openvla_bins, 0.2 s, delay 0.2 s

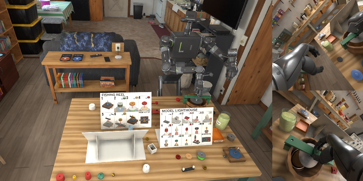R 548 40 1618, -9 83 54, -6 54 -84, 20, tips 16 27 124, 23 61 126, 7 64 125, -10 43 56, -22 42 51. L 807 -113 1621, -5 84 54, 7 -53 84, 42, tips 15 -18 124, 24 -75 125, 7 -76 125, -10 -40 66, -21 -39 59. Base. Camera 1161, 6 -81 -58

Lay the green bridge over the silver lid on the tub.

128 130 129 127 126 131 14 128 128 128 128 128 128 128 128 128 128 128 128 128 128 128 128 128 128 128 128 128 112 128 128 128 128 128 128 128 128 128 128 128 128 128 128 128 128 128 128
